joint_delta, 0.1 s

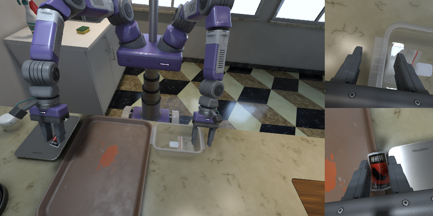R joints 13 60 9 61 141 -37 13, 684 -255 121, 41 -1 -91, -1 -100 0, 33. L joints 2 54 -21 94 108 6 58, 596 280 51, 52 -1 -85, -1 -100 1, 56. Torso joints 314. Camera 954 107 603, -69 0 -72, -7 99 7

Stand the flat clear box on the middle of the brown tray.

L499500497501503502498460
